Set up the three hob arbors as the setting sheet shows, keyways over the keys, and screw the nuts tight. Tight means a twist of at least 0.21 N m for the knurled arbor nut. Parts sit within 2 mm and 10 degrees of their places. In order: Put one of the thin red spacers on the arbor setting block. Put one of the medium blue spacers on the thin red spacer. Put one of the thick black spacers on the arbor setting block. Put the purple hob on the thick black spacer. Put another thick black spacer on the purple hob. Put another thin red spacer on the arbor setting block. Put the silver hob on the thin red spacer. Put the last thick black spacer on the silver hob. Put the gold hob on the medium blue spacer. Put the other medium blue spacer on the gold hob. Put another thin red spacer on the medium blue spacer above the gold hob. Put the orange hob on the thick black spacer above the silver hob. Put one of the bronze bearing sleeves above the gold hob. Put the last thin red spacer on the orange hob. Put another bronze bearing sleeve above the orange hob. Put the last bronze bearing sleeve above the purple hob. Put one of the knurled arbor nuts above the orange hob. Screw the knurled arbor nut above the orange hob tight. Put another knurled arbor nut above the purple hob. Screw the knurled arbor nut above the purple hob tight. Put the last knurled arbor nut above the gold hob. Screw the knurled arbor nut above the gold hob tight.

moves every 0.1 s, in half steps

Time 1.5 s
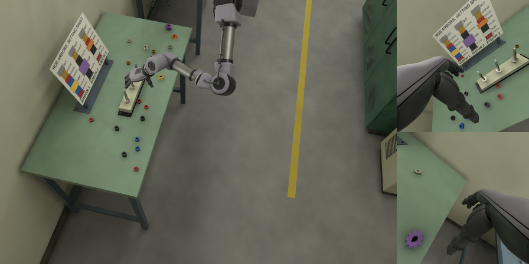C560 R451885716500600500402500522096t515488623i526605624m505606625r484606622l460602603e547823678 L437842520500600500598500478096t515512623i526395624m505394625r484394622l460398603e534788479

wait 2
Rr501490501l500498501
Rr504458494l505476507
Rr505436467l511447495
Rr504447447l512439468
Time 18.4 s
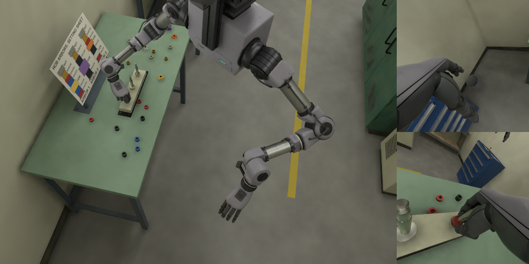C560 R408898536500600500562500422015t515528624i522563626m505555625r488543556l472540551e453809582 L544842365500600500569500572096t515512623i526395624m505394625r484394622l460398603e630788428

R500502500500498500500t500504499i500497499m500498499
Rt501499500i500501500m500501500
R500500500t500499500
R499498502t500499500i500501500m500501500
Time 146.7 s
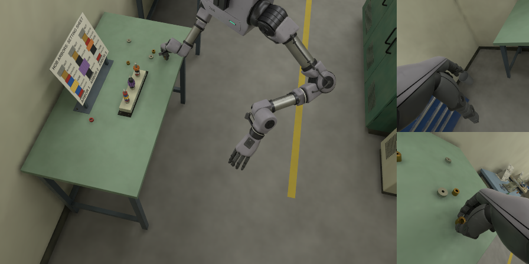C560 R460910628500600500458500591014t515531624i522560626m505560625r488542556l473539552e526814640 L557842422500600500569500572096t515512623i526395624m505394625r484394622l460398603e643788485

R479402466500502500500
R464394436500506500500r500501499l500501499
R448388408500508500500
R441388395500508500500
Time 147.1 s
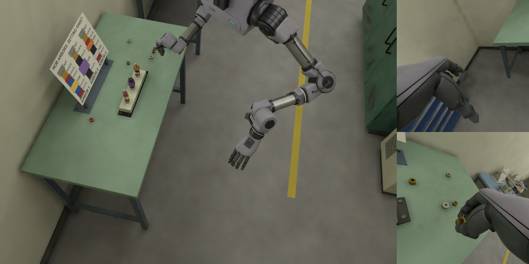C560 R453889616500600500461500592014t515531624i522560626m505560625r488543555l472540551e526814639 L557842422500600500569500572096t515512623i526395624m505394625r484394622l460398603e643788485

R438392392500510500500
R441406391501510498500
R441432391501508498500
R437460387500508500500
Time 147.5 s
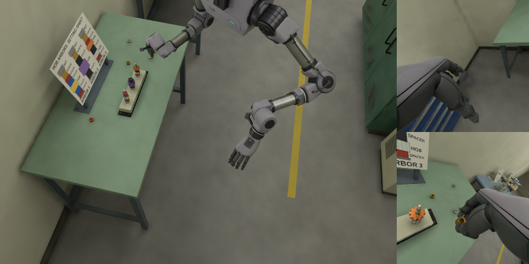C560 R441869594500600500467500594014t515531624i522560626m505560625r488543555l472540551e515824618 L557842422500600500569500572096t515512623i526395624m505394625r484394622l460398603e643788485

R440486392500510500500
R440496392500510500500
R440498392500508500500
R441500395500508500500
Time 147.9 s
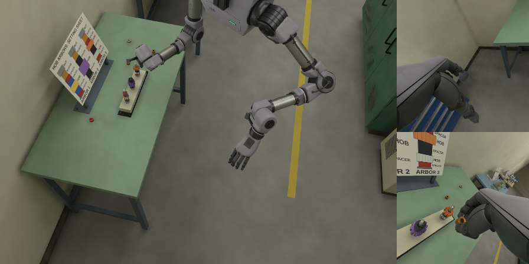C560 R428867572500600500473500596014t515531624i522560626m505560625r488543555l472540551e501826594 L557842422500600500569500572096t515512623i526395624m505394625r484394622l460398603e642788485

R439500390499508502500
R439498390497508501500
R443498397498508499500
R443498402500508500500
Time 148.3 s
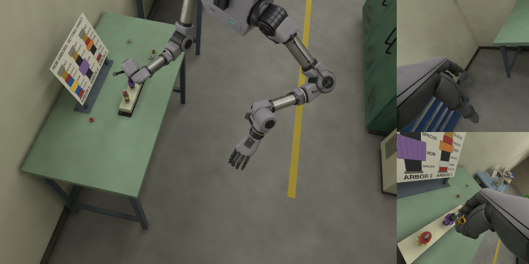C560 R415867549500600500479500598014t515531624i522560626m505560625r488543555l472540551e486820573 L557842422500600500569500572096t515512623i526395624m505394625r484394622l460398603e643788485

R456498421499506502500
R473500447497504501500
R486500477
R496500494
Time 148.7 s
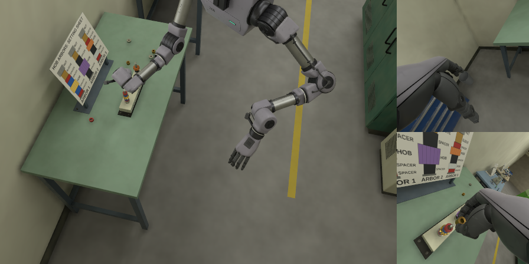C560 R409867537500600500482500598014t515531624i522560626m505560625r488543555l472540551e477813562 L557842422500600500569500572096t515512623i526395624m505394625r484394622l460398603e643788485

R498500499500500500500
hold
hold
hold
R500506500
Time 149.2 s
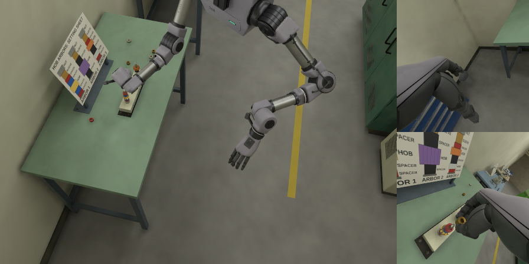C560 R409867537500600500482500598014t515531624i522560626m505560625r488543555l472540551e477813562 L557842422500600500569500572096t515512623i526395624m505394625r484394622l460398603e643788485

R501512498
R499514497
R499514497
R498518499
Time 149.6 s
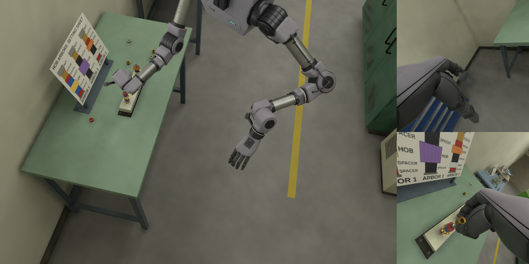C560 R409870537500600500482500598014t515531624i522560626m505560625r488543555l472540551e476813562 L557842422500600500569500572096t515512623i526395624m505394625r484394622l460398603e643788485

R500520500
R500520500
R500522500
R500526500
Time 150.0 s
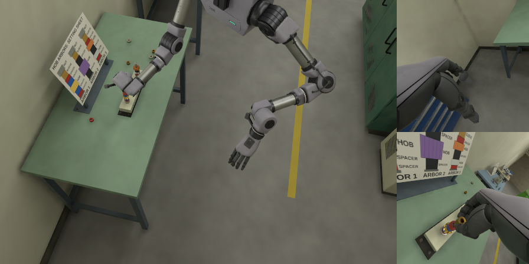C560 R408875537500600500482500598014t515531624i522560626m505560625r488543555l472540551e476812561 L557842422500600500569500572096t515512623i526395624m505394625r484394622l460398603e643788485

R500528500
R501522498
R501516498
R501512498
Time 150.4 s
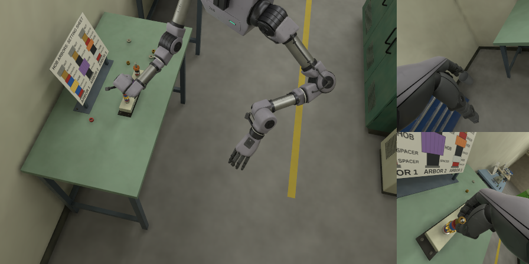C560 R408879537500600500482500598014t515531624i522560626m505560625r488543555l472540551e475811561 L557842422500600500569500572096t515512623i526395624m505394625r484394622l460398603e643788485

R501510498
hold
hold
hold
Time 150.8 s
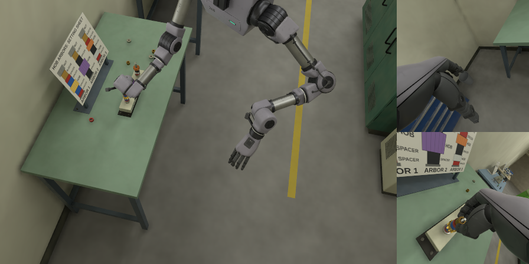C560 R408880537500600500482500598014t515531624i522560626m505560625r488543555l472540551e474811560 L557842422500600500569500572096t515512623i526395624m505394625r484394622l460398603e643788485

Rt500508498i500495498m500496498
Rt500499500i500499500m500499500
Ri500501500m500501500
R500498500t500499500
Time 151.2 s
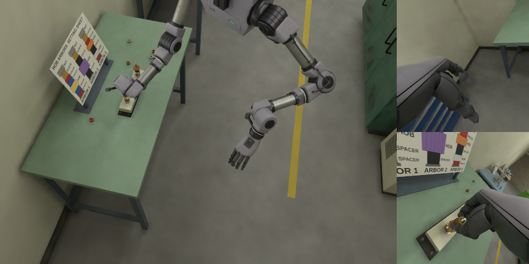C560 R408880537500600500482500598017t515529624i522561626m505561626r488543555l472540551e474811560 L557842422500600500569500572096t515512623i526395624m505394625r484394622l460398603e643788485

R500488500i500501500m500501500
R500474500i500499500m500499500
R500450500t500497500i500502500m500502500
R500434500t500493500i501508499m500508499r500499503l500499503
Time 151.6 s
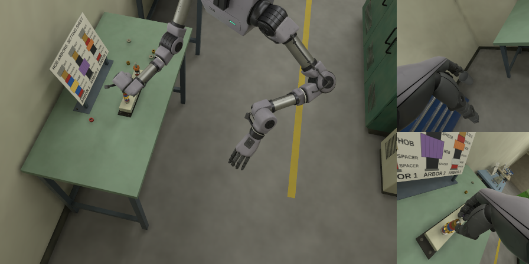C560 R408873537500600500482500598019t515528624i522562626m505562626r488543555l472540551e476812561 L557842422500600500569500572096t515512623i526395624m505394625r484394622l460398603e643788485

R500444500t500490500i501512499m500511499r500499505l500499504
R500464500t500491500m500510499r500500506l500499505
R501484503t500496500m500506500r500499505l500499505
Ri500502500r500499505l500499504
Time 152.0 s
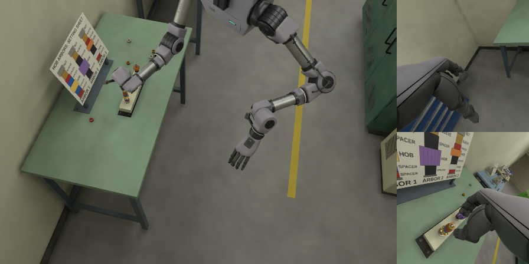C560 R409866537500600500482500598039t515519624i523574625m505574625r488542562l473538557e477813562 L557842422500600500569500572096t515512623i526395624m505394625r484394622l460398603e643788485

R500500500l500499503
Rr500499503
Rr500499502
Rl500500501 B504496506
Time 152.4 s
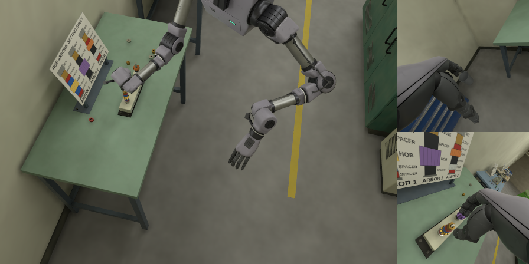C560 R409866536500600500482500598040t515519624i523574625m505574625r489540566l473538559e477813562 L557842422500600500569500572096t515512623i526395624m505394625r484394622l460398603e643788485

B513490517
B524483529
R496498499 B535477541
B543472550
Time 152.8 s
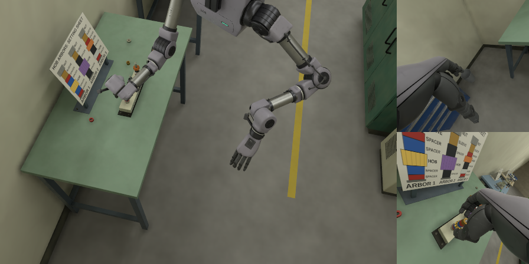C560 R399866521500600500473500596040t515519624i523574625m505574625r489540566l473538560e467813554 L558842421500600500562500579096t515512623i526395624m505394625r484394622l460398603e638788490

B549468557
B553465562
B556464566
B557464568
